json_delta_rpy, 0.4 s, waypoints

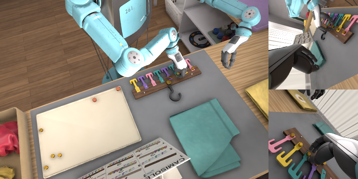R 439 -14 39, 0 0 -100, 95 -31 0, 19, tips 15 30 124, 24 64 125, 6 64 125. L 634 96 147, 44 -26 -86, 34 93 -11, 10, tips 15 -34 124, 21 -59 125, 4 -59 125. Base. Camera 651 -587 880, -34 35 -87, 77 63 -5

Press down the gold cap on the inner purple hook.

{"right": {"position": {"x": -6.7, "y": -13.1, "z": 11.9}, "rotation": {"roll": 0.0, "pitch": 0.0, "yaw": 8.1}, "grip": 0.19, "thumb": {"thumb_x": 0.2, "thumb_y": -0.5, "thumb_z": 0.0}, "index": {"index_x": 0.0, "index_y": -0.5, "index_z": 0.0}, "middle": {"middle_x": 0.0, "middle_y": 0.1, "middle_z": 0.0}}, "left": {"position": {"x": 0.0, "y": -0.1, "z": 0.0}, "grip": 0.11, "thumb": {"thumb_x": -0.3, "thumb_y": 0.2, "thumb_z": -0.3}, "index": {"index_x": 0.0, "index_y": -0.2, "index_z": 0.1}, "middle": {"middle_x": 0.0, "middle_y": 0.3, "middle_z": -0.3}}}
